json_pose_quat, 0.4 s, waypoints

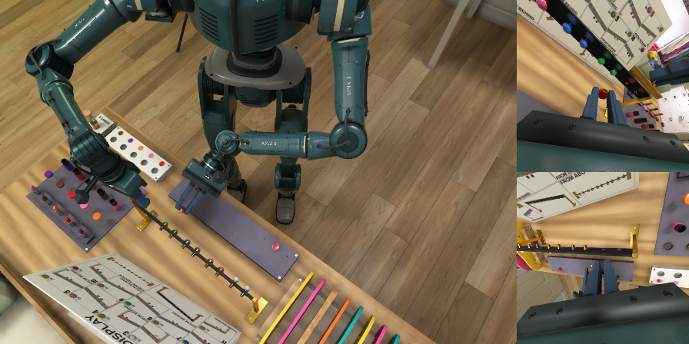R 468 -197 173, 10 29 -95, -33 -89 -31, 6. L 441 -112 108, 75 -49 -45, -26 -84 48, 16. Base. Camera 808 174 1037, -47 -10 -88, -16 99 -3
{"right": {"position": [0.468, -0.197, 0.173], "rotation": [0.153, -0.972, 0.176, -0.024], "gripper": 0.006}, "left": {"position": [0.441, -0.112, 0.108], "rotation": [0.284, 0.851, -0.004, 0.442], "gripper": 0.016}, "base": [0.000, 0.000, 0.000]}

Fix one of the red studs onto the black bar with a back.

{"right": {"position": [0.509, -0.204, 0.153], "rotation": [0.356, -0.915, 0.144, 0.121]}, "left": {"position": [0.449, -0.162, 0.113], "rotation": [0.367, 0.727, 0.040, 0.579], "gripper": 0.000}}
